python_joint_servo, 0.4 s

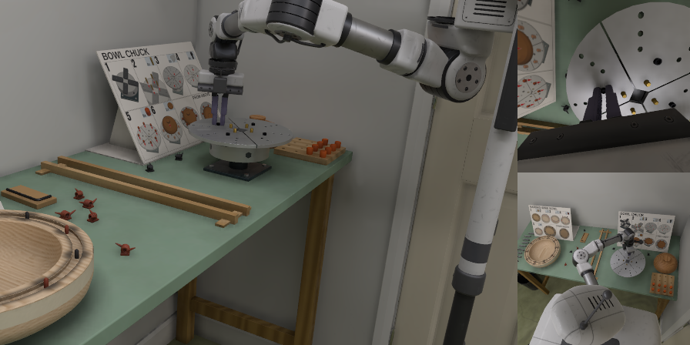R joints -45 107 102 95 -106 -77 -161, 779 -4 119, 0 1 -100, -90 -43 -1, 9. Torso joints 676. Base. Camera 92 1239 468, 39 -86 -32, -90 -44 8
arm.servo_j([-0.793, 1.867, 1.784, 1.656, -1.847, -1.347, -2.813])
arm.gripper.move(0.009)
torso.move(0.676)
base.move(0.000, 0.000, 0.000)

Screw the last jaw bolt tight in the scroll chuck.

arm.servo_j([-0.803, 1.809, 1.720, 1.656, -1.790, -1.414, -1.905])
arm.gripper.move(0.000)
torso.move(0.675)
